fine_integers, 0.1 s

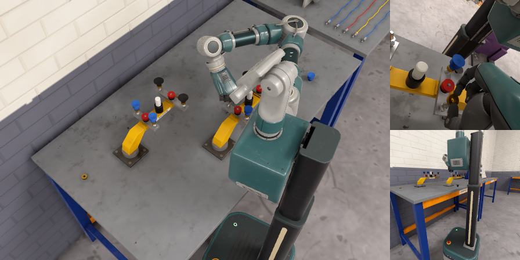R 267 -239 1021, -2 -6 -100, -87 49 -1, 6, tips 18 32 106, 19 61 108, 7 45 63, -10 43 56, -22 42 51. Base. Camera -88 646 2155, 29 -50 -82, -88 -48 -2
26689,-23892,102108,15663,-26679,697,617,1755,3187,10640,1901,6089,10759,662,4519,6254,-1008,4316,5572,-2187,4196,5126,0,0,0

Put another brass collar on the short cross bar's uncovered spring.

26908,-23664,101268,15471,-26350,1184,0,1791,3600,10378,1996,5397,10377,665,4437,6311,-1039,4261,5586,-2119,4106,5208,8,7,1
